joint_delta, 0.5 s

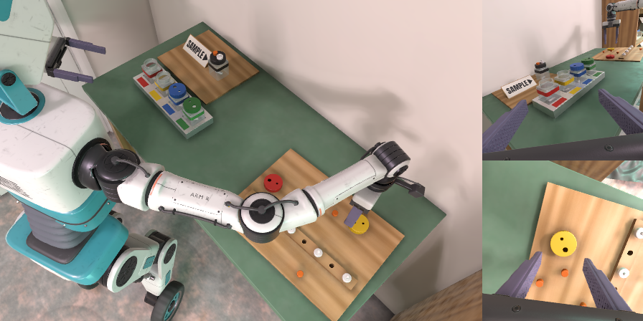R joints 85 87 -78 50 -94 95 -115, 316 -742 79, 0 1 -100, -98 21 0, 75. L joints 42 82 -64 107 -10 43 -105, 444 202 118, 33 -92 -21, -94 -33 0, 128. Torso joints 340. Base. Camera -199 -640 996, 48 23 -84, 43 -90 0

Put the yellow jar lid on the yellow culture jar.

R531467393407545440391495 L490499509499498500501500 T501 B500500500
